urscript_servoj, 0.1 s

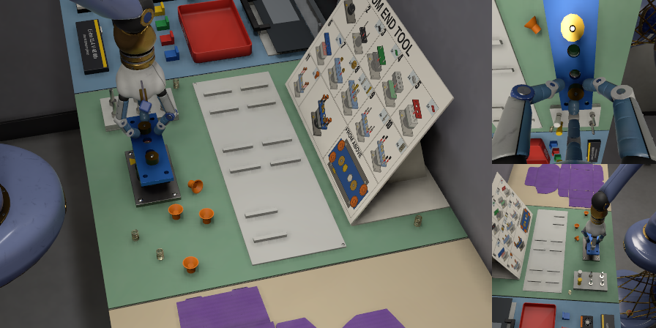R joints 28 18 48 125 -20 44 -110, 404 93 95, 0 0 -100, -80 60 0, 31, tips 0 -24 146, 20 12 146, -21 12 146. Torso joints 540. Base. Camera 231 -1067 1092, 22 69 -69, 95 -30 0
servoj([0.4818, 0.3156, 0.8457, 2.1788, -0.3421, 0.7757, -1.9172])
rq_move(199)
set_thumb([0.000, -0.024, 0.146])
set_index([0.020, 0.012, 0.146])
set_middle([-0.021, 0.012, 0.146])
set_torso([0.540])
set_base([0.000, 0.000, 0.0000])

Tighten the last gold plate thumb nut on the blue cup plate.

servoj([0.4835, 0.3168, 0.8465, 2.1792, -0.3460, 0.7753, -1.9318])
rq_move(200)
set_thumb([0.000, -0.023, 0.146])
set_index([0.019, 0.011, 0.146])
set_middle([-0.020, 0.011, 0.146])
